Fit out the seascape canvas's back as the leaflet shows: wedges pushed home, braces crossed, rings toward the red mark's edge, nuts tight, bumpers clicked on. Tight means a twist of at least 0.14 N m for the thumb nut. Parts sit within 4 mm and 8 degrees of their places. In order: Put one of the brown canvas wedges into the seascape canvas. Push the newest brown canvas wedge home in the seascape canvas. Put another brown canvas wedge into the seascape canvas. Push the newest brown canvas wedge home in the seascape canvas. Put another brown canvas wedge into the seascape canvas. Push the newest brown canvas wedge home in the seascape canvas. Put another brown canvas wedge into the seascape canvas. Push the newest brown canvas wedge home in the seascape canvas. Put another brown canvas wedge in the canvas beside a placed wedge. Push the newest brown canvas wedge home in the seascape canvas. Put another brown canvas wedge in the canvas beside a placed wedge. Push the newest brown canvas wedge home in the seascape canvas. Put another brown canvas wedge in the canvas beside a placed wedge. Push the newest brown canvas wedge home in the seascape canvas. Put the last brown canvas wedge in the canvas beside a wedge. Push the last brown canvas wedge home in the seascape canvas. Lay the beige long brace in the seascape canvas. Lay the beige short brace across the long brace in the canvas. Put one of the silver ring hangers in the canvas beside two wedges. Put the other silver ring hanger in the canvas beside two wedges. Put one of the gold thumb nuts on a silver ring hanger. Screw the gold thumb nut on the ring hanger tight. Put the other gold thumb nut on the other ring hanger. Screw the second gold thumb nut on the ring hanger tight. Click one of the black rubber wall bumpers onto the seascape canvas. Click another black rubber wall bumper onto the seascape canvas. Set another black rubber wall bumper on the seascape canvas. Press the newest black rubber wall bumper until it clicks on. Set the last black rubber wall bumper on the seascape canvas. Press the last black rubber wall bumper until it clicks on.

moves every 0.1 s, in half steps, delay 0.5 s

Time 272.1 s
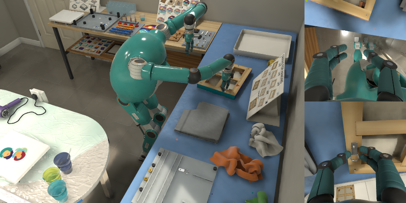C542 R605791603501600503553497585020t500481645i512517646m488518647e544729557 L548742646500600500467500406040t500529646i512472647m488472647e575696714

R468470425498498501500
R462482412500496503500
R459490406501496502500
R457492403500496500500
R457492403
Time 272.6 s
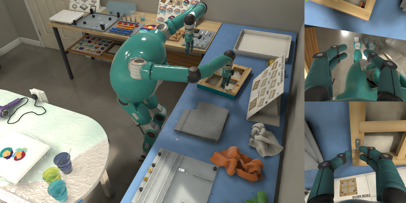C542 R603782599501600503553497585020t500481645i512517646m488518647e543724552 L548742646500600500467500406040t500529646i512472647m488472647e575696714

R458490404500496503500
R458490404500496503500
R459492403498496501500
R458492402500496500500
R457490403500496500500
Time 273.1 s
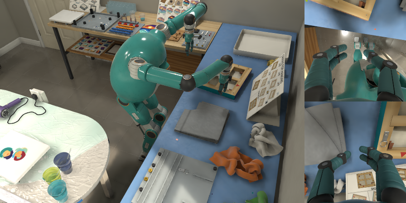C542 R593776574501600503550497587020t500481645i512517646m488518647e532721530 L548742646500600500467500406040t500529646i512472647m488472647e575696714

R458490404
R458490404500496503500
R459490403
R458492402500496500500
R459492409
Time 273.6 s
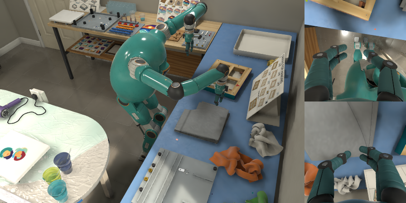C542 R582774547500600502546498589020t500481645i512517646m488518647e515719512 L548742646500600500467500406040t500529646i512472647m488472647e575696714

R464492421500498500500
R474494438498498501500
R482496457498498501500
R491498477
hold
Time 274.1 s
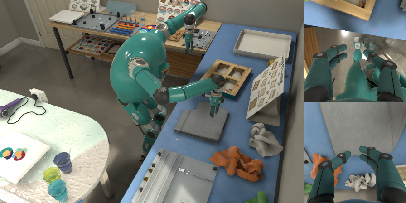C542 R570771520500600502543498590020t500481645i512517646m488518647e498717502 L548742646500600500467500406040t500529646i512472647m488472647e575696714

hold
hold
hold
B500499499
B500495493
